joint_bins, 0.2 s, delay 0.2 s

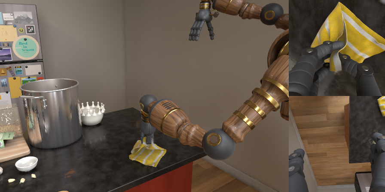R joints 111 -21 6 8 -116 -67, 667 15 1461, 0 0 -100, 0 100 0, 126, tips 0 -75 145, 23 74 147, 0 74 147, -23 74 147. L joints 14 40 88 52 -85 -29, 575 452 995, 30 -19 -93, -83 43 -36, 0, tips 0 -1 140, 23 3 142, 0 -16 149, -23 2 142. Torso joints 908. Camera -248 1031 1514, 79 -54 -28, -56 -83 0

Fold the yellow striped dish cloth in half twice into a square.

126 128 132 127 126 128 255 128 128 128 128 128 128 128 128 128 128 128 128 122 128 129 121 128 146 0 128 128 128 128 128 128 128 128 128 128 128 128 128
